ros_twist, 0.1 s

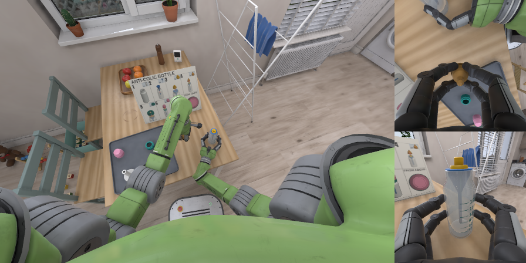R 488 -163 813, 90 -43 -6, -43 -90 0, 50, tips 18 -33 146, 18 32 146, -18 32 146, -18 -33 146. L 474 5 906, 0 1 -100, -95 30 0, 6, tips 19 11 145, 18 -12 145, -18 -10 145, -18 10 145. Base. Camera 98 -10 1612, 49 -7 -87, -14 -99 0

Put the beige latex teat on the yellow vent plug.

right_twist: {linear: {x: 0.000, y: 0.000, z: 0.000}, angular: {x: 0.00, y: 0.00, z: 0.00}}
right_gripper: {position: 0.035}
right_thumb: {thumb_x: 0.000, thumb_y: 0.000, thumb_z: 0.000}
right_index: {index_x: 0.000, index_y: 0.000, index_z: 0.000}
right_middle: {middle_x: 0.000, middle_y: 0.000, middle_z: 0.000}
right_ring: {ring_x: 0.000, ring_y: 0.000, ring_z: 0.000}
left_twist: {linear: {x: 0.026, y: -0.234, z: 0.047}, angular: {x: 0.00, y: 0.00, z: 0.00}}
left_gripper: {position: 0.000}
left_thumb: {thumb_x: 0.000, thumb_y: 0.000, thumb_z: 0.000}
left_index: {index_x: 0.000, index_y: 0.000, index_z: 0.000}
left_middle: {middle_x: 0.000, middle_y: 0.000, middle_z: 0.000}
left_ring: {ring_x: 0.000, ring_y: 0.000, ring_z: 0.000}
cmd_vel: {linear: {x: 0.000, y: 0.000}, angular: {z: 0.00}}
